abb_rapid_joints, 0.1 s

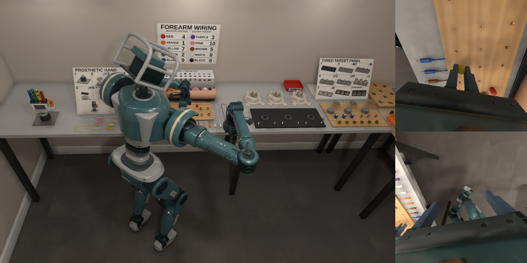R joints 91 91 -84 136 -85 95 -90, 290 -343 1023, 0 0 -100, -71 -70 0, 110. L joints 64 26 -81 90 -113 87 -3, 463 89 849, 0 0 -100, 92 40 0, 15. Torso joints 426. Base. Camera -707 -774 2120, 60 38 -71, 59 -81 6
T_ROB_R: MoveAbsJ [91.3,91.1,-84.5,135.7,-85.2,94.9,-89.8], vmax, fine, tool0;
T_ROB_R: g_MoveTo 110.0;
T_ROB_L: MoveAbsJ [64.4,26.2,-81.4,90.3,-113.0,86.8,-3.4], vmax, fine, tool0;
T_ROB_L: g_MoveTo 14.9;
Set_torso [426.5];
Set_base [0.0,0.0,0.0];

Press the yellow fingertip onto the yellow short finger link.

T_ROB_L: MoveAbsJ [65.2,26.4,-81.0,91.1,-112.3,87.8,-3.1], vmax, fine, tool0;
T_ROB_L: g_MoveTo 0.0;
Set_base [0.1,-0.1,0.0];
